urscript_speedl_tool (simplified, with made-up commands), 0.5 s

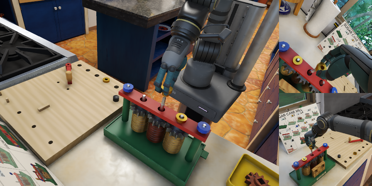R 96 254 361, 0 100 0, -58 0 -82, 21, tips 13 20 105, 18 54 105, 3 54 105. Base. Camera 471, 7 61 79, 99 -11 0

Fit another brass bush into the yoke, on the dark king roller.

speedl(in_tool([-0.001, -0.001, 0.018, 0.00, 0.00, 0.00]), a=5)
rq_move(235)
set_thumb([0.000, 0.000, 0.000])
set_index([0.000, 0.000, 0.000])
set_middle([0.000, 0.000, 0.000])
set_base([0.000, 0.000, 0.000])
